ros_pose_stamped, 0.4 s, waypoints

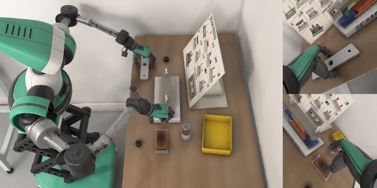R 556 -85 921, 0 0 -100, 93 37 0, 66, tips 15 6 124, 24 87 126, 7 88 126, -10 41 66, -22 39 60. L 457 362 816, 0 0 -100, -100 1 0, 64, tips 15 -7 124, 24 -86 125, 6 -86 126, -10 -40 66, -21 -40 59. Base. Camera 627 -962 2227, -10 61 -78, 99 5 -9
right_pose: {position: {x: 0.5564, y: -0.0848, z: 0.9214}, orientation: {x: 0.560, y: 0.829, z: -0.002, w: 0.001}}
right_gripper: {position: 0.0663}
right_thumb: {thumb_x: 0.0150, thumb_y: 0.0063, thumb_z: 0.1243}
right_index: {index_x: 0.0235, index_y: 0.0874, index_z: 0.1256}
right_middle: {middle_x: 0.0069, middle_y: 0.0877, middle_z: 0.1255}
right_ring: {ring_x: -0.0102, ring_y: 0.0405, ring_z: 0.0662}
right_little: {little_x: -0.0215, little_y: 0.0387, little_z: 0.0598}
left_pose: {position: {x: 0.4565, y: 0.3620, z: 0.8159}, orientation: {x: 0.703, y: -0.711, z: -0.001, w: 0.001}}
left_gripper: {position: 0.0640}
left_thumb: {thumb_x: 0.0153, thumb_y: -0.0073, thumb_z: 0.1240}
left_index: {index_x: 0.0235, index_y: -0.0862, index_z: 0.1253}
left_middle: {middle_x: 0.0065, middle_y: -0.0864, middle_z: 0.1255}
left_ring: {ring_x: -0.0098, ring_y: -0.0400, ring_z: 0.0660}
left_little: {little_x: -0.0211, little_y: -0.0396, little_z: 0.0589}
base: {forward: 0.0000, left: 0.0000, turn_left: 0.000}

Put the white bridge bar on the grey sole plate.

right_gripper: {position: 0.0662}
right_thumb: {thumb_x: 0.0147, thumb_y: 0.0055, thumb_z: 0.1243}
right_index: {index_x: 0.0233, index_y: 0.0878, index_z: 0.1256}
right_middle: {middle_x: 0.0068, middle_y: 0.0881, middle_z: 0.1254}
right_ring: {ring_x: -0.0103, ring_y: 0.0406, ring_z: 0.0663}
right_little: {little_x: -0.0211, little_y: 0.0392, little_z: 0.0595}
left_pose: {position: {x: 0.4566, y: 0.3631, z: 0.8145}, orientation: {x: 0.703, y: -0.711, z: -0.001, w: 0.001}}
left_gripper: {position: 0.0256}
left_thumb: {thumb_x: 0.0153, thumb_y: -0.0240, thumb_z: 0.1241}
left_index: {index_x: 0.0235, index_y: -0.0692, index_z: 0.1254}
left_middle: {middle_x: 0.0065, middle_y: -0.0712, middle_z: 0.1256}
left_ring: {ring_x: -0.0099, ring_y: -0.0400, ring_z: 0.0662}
left_little: {little_x: -0.0215, little_y: -0.0395, little_z: 0.0583}
